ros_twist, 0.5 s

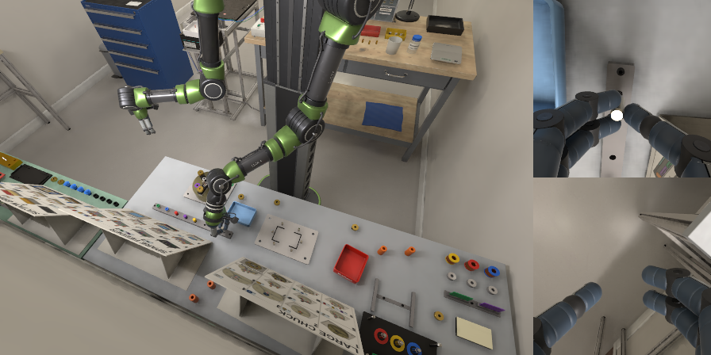R 276 -579 962, -1 0 -100, 64 77 0, 34, tips 0 -26 146, 12 25 147, -12 25 146. L 520 17 907, 0 0 -100, 99 14 0, 1, tips 0 9 145, 12 -10 146, -12 -8 146. Base. Camera 762 405 1808, -48 -32 -81, -50 86 -4

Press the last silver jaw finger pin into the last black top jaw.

right_twist: {linear: {x: 0.000, y: 0.000, z: 0.000}, angular: {x: 0.00, y: 0.00, z: 0.00}}
right_gripper: {position: 0.034}
right_thumb: {thumb_x: 0.000, thumb_y: 0.000, thumb_z: 0.000}
right_index: {index_x: 0.000, index_y: 0.000, index_z: 0.000}
right_middle: {middle_x: 0.000, middle_y: 0.000, middle_z: 0.000}
left_twist: {linear: {x: -0.037, y: -0.053, z: 0.070}, angular: {x: 0.00, y: 0.00, z: 0.00}}
left_gripper: {position: 0.000}
left_thumb: {thumb_x: 0.000, thumb_y: 0.000, thumb_z: 0.000}
left_index: {index_x: 0.000, index_y: 0.000, index_z: 0.000}
left_middle: {middle_x: 0.000, middle_y: 0.000, middle_z: 0.000}
cmd_vel: {linear: {x: 0.000, y: 0.000}, angular: {z: 0.000}}
